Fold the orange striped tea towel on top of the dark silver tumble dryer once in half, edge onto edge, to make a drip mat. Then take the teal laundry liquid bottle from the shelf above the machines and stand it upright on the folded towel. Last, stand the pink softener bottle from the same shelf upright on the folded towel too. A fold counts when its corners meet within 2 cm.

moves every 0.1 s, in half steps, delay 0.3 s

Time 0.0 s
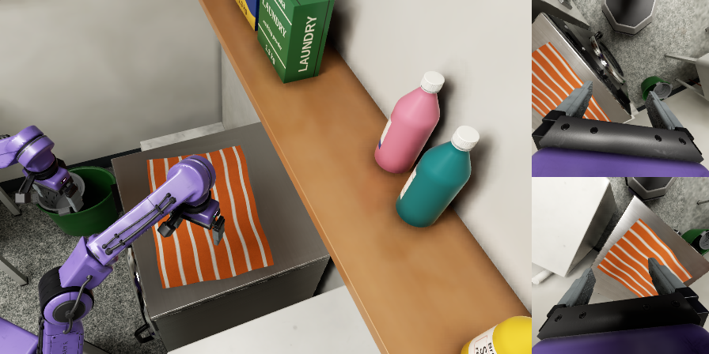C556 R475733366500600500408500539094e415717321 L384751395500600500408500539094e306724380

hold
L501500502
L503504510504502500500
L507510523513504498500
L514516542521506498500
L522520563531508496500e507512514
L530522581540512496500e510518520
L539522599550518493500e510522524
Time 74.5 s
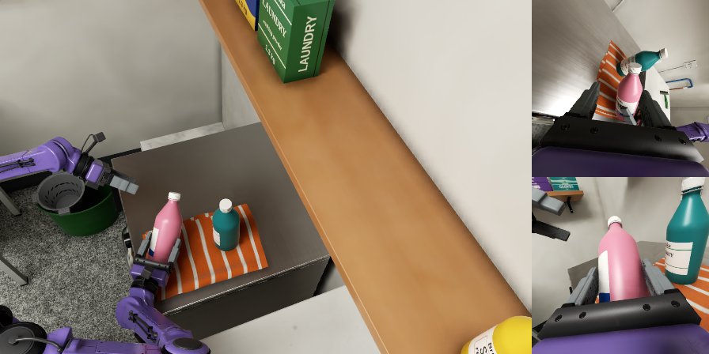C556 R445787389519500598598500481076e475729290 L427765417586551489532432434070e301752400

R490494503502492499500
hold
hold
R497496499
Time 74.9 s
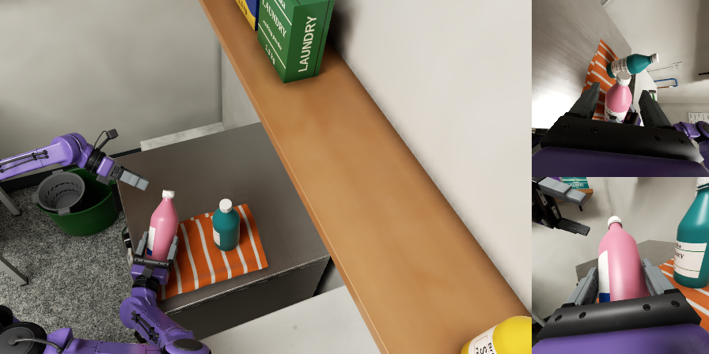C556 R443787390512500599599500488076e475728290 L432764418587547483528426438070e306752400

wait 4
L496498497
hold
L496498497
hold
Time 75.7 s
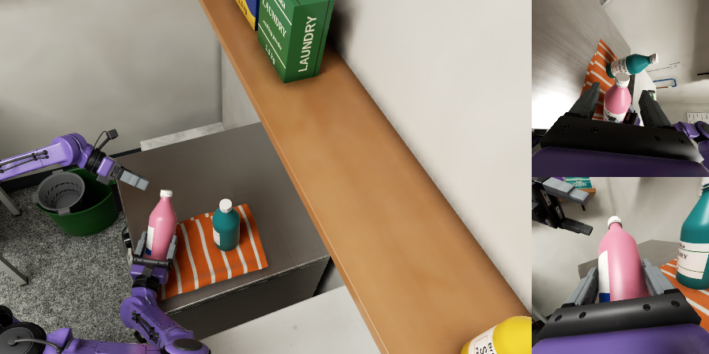C556 R442787390511500599599500489076e475728290 L432764418587546483528426438070e305752399

hold
L515506495
L531514491498502501497
L549522487498504501500
L556526486496504502500e561498479
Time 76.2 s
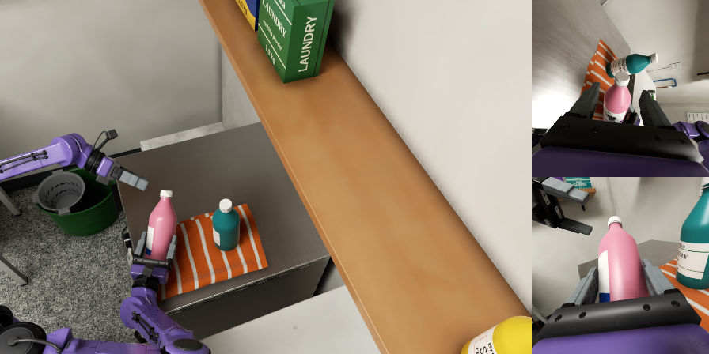C556 R442787390511500599599500489076e475728290 L432764418587546484528426438070e305752399

L556526486497504499500
L552524488
L548522488
L543522488500500500500
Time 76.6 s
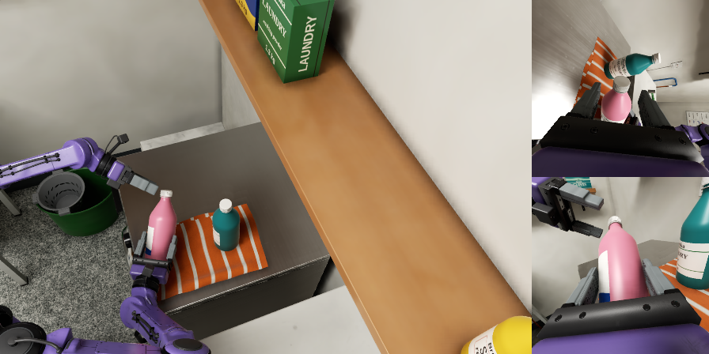C556 R443787390511500599599500489076e475728290 L441768416586546480526425439067e315751397

L541520489
L538520491
L525512492
hold
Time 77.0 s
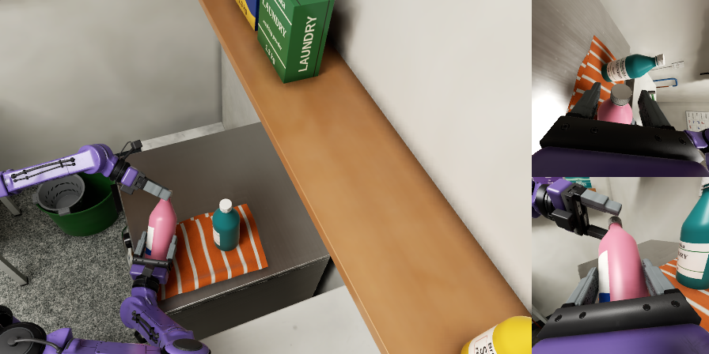C556 R442787390511500599599500489076e475728290 L448772414586546480526425439067e323750393

hold
L497498499
hold
hold
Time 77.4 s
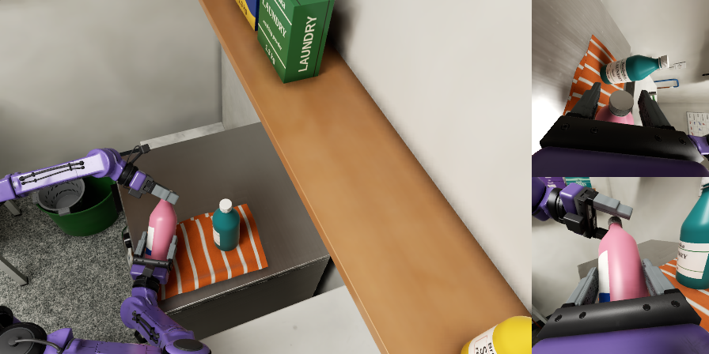C556 R443787390511500599599500489076e475728290 L452774413586546480526425439067e327749392

L499500498500500500460
L499498498500500500460
L497498499500500500460
L497498499500500500462
hold
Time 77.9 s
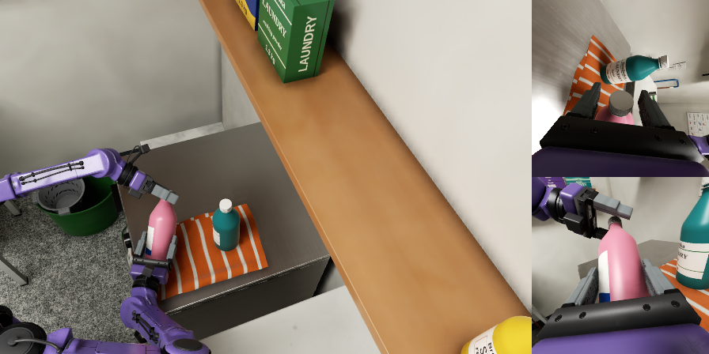C556 R443787390511500599599500489076e475728290 L452774413586546480526425439053e327749392

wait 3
R500494500 L501494497504500500500
R503494501 L502488495510500497500
R505494502 L503482492517500498500e496502500
R508496503 L504480489522500496500e493502503
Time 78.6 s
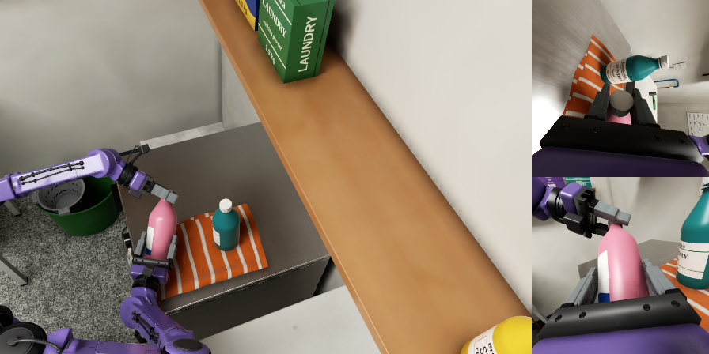C556 R442787390511500599599500489077e475728290 L452774413586546480526425439037e327749392

R509494505 L505476487527502496500e491502504
R511494504 L506476484529502495500
R512494506 L506474479530502494500
R512494506 L507472477533502495500
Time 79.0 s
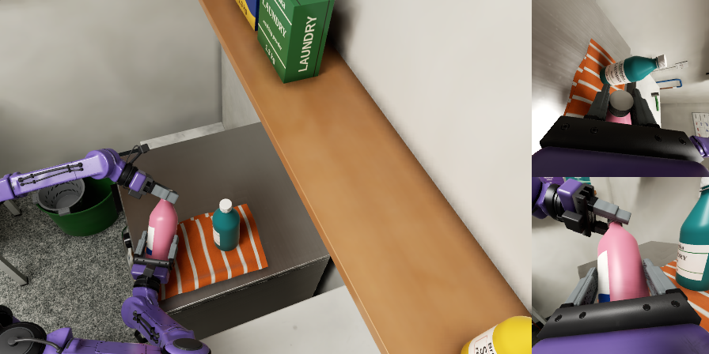C556 R444787391511499599599500489078e475727290 L453771412587547484526430433037e326749392

R512494507 L507472474535502494500
R514492506 L507474472537502493500
R514494506 L506476471537502493500e495502503
R514494506 L508478470539502492500e496506497
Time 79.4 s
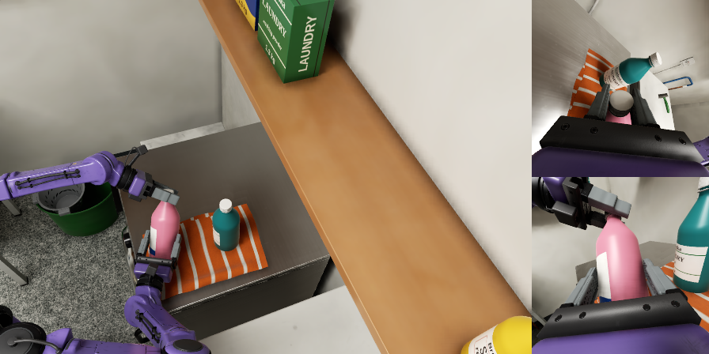C556 R445787391511500599599499489078e475727289 L454768410588547492525441423037e324748394

R515494508 L507480468539504494500e499508494
R515494508 L508482467537504493500
R513494509 L506486466537504493500
R512496507 L506490466535502494500
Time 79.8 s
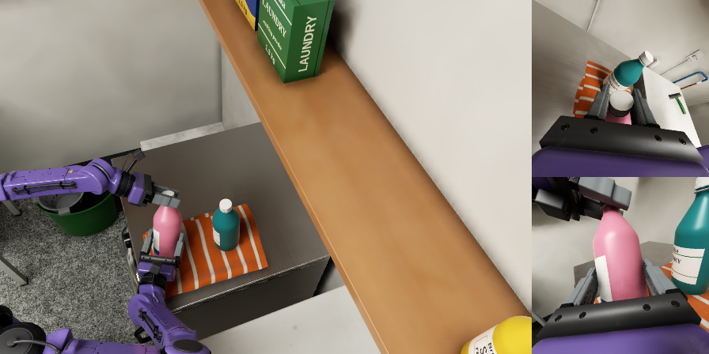C556 R448786392511500599599499489078e475727289 L456763406589545503523460411038e324748394

R512496507 L504494467533502495500
R512496507 L505496469530502497500
R512496506 L504498471527502496500e503518488
R510494506 L503500474525504497500e503518488
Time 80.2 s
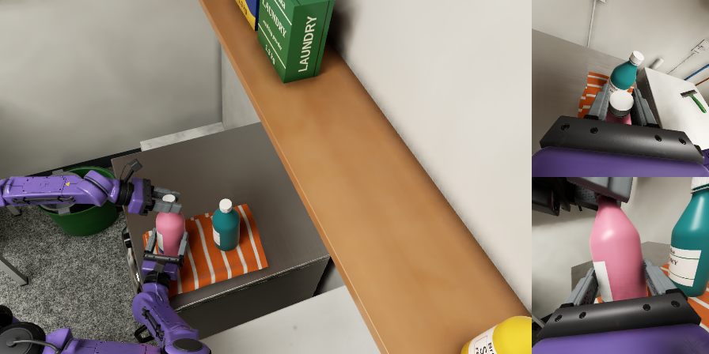C556 R450787394512500599599499488078e475726289 L457761401591541512522479405037e324750393

R507494505 L502500477521504497500
R507492505 L500500482516502497500
L498500487510502497500
hold
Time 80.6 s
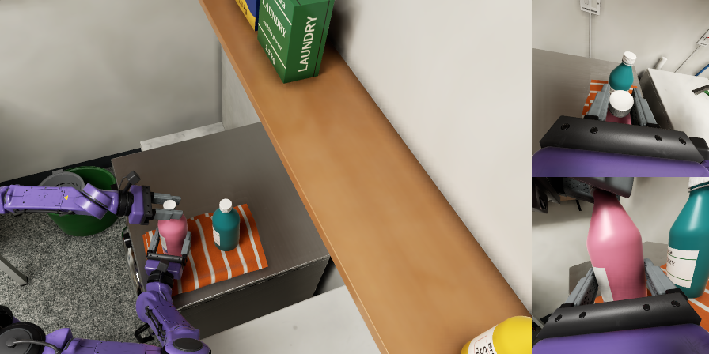C556 R452787394512500599599499488078e475726290 L459760397591536518522494403037e325752390

L497502495
hold
hold
R499500503 L496508497
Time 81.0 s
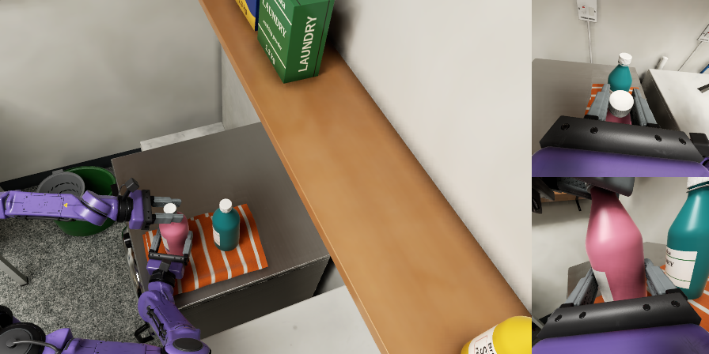C556 R453787395511500599599498489078e475726290 L459760395592534520522500402037e325753389

R499506503 L496516497
R499510503 L496520497
R499510503499498503516 L496518497
hold
R500500500499500503500
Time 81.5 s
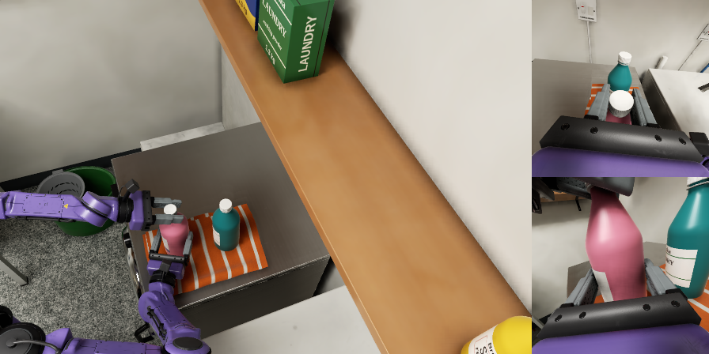C556 R453789395511500599599499489078e475727291 L459761395592534520521500402037e325754389

L497498499
hold
hold
hold
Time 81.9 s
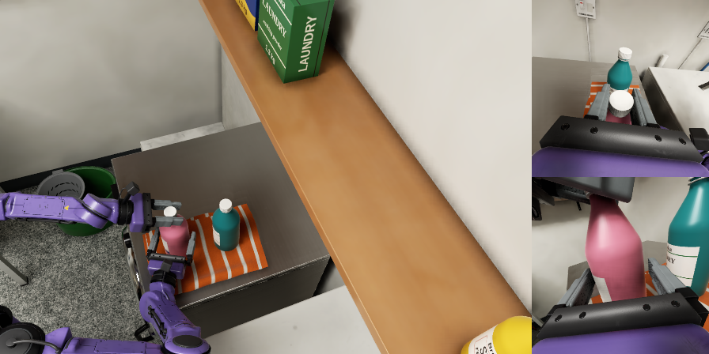C556 R453789395511500599599500489094e475727291 L459763395592534520521500402037e325754389

R496498482 L497500499
R492496461 L497502499
R491494440 L497504499
R490490429 L499506498
R491486422
